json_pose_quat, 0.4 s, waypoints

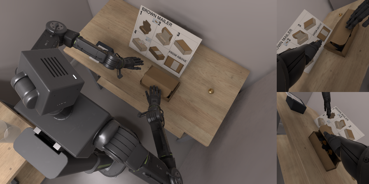R 373 -158 101, 15 10 -98, 84 51 18, 24, tips 47 87 62, 23 121 82, 4 128 87, -14 122 82, -33 103 71. L 444 47 154, -3 2 -100, -90 43 3, 25, tips 47 -87 63, 22 -120 81, 4 -129 86, -15 -121 82, -33 -101 74. Base. Camera 75 -285 1200, 26 19 -95, 58 -82 -1
{"right": {"position": [0.373, -0.158, 0.101], "rotation": [0.043, 0.488, 0.868, 0.079], "gripper": 0.024, "thumb": [0.047, 0.087, 0.062], "index": [0.023, 0.121, 0.082], "middle": [0.004, 0.128, 0.087], "ring": [-0.014, 0.122, 0.082], "little": [-0.033, 0.103, 0.071]}, "left": {"position": [0.444, 0.047, 0.154], "rotation": [0.007, 0.533, -0.846, -0.014], "gripper": 0.025, "thumb": [0.047, -0.087, 0.063], "index": [0.022, -0.120, 0.081], "middle": [0.004, -0.129, 0.086], "ring": [-0.015, -0.121, 0.082], "little": [-0.033, -0.101, 0.074]}, "base": [0.000, 0.000, 0.000]}

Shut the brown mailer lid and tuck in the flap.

{"right": {"rotation": [0.040, 0.489, 0.868, 0.077], "gripper": 0.023, "thumb": [0.046, 0.087, 0.063], "middle": [0.003, 0.126, 0.088], "ring": [-0.015, 0.121, 0.082]}, "left": {"position": [0.456, 0.029, 0.148], "rotation": [0.037, 0.539, -0.841, -0.009], "ring": [-0.016, -0.121, 0.082], "little": [-0.033, -0.103, 0.071]}}
